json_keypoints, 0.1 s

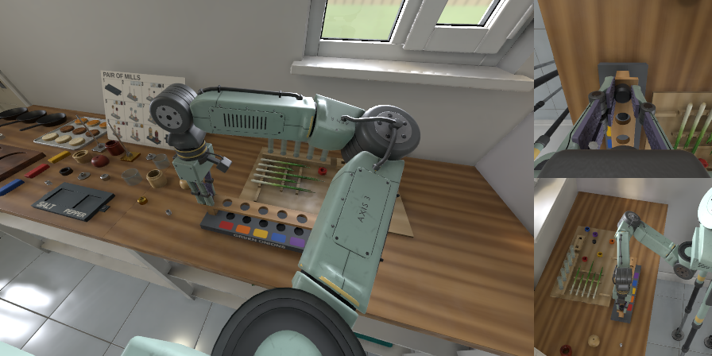R 509 260 109, 0 0 -100, 100 0 0, 22. Base. Camera 235 20 500, 68 18 -71, 25 -97 0
{"arm": {"points": [508.6, 259.7, 229.0, 488.0, 260.1, 108.9, 529.9, 260.2, 109.0]}, "base": [0.0, 0.0, 0.000]}

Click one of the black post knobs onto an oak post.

{"arm": {"points": [508.5, 260.4, 226.7, 498.7, 260.0, 106.7, 518.7, 260.1, 106.7]}, "base": [-0.1, 0.0, 0.000]}
